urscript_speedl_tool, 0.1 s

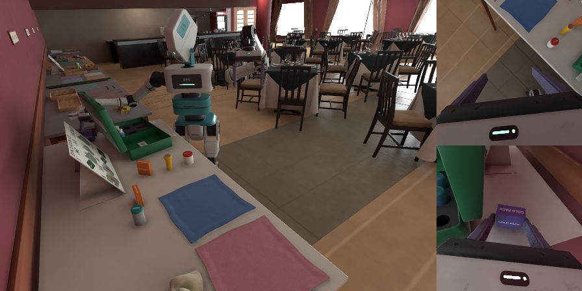R -894 660 1417, 16 62 -77, -98 -1 -21, 79. L 147 312 1235, -2 95 -30, -100 0 7, 128. Base. Camera 1500, -2 48 88, 100 3 0

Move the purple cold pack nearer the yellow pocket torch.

speedl(in_tool([0.006, 0.005, 0.009, 0.00, 0.00, 0.00]), a=5) # right
rq_move(98) # right
speedl(in_tool([0.000, 0.000, 0.000, 0.00, 0.00, 0.00]), a=5) # left
rq_move(0) # left
set_base([0.000, 0.000, 0.00])
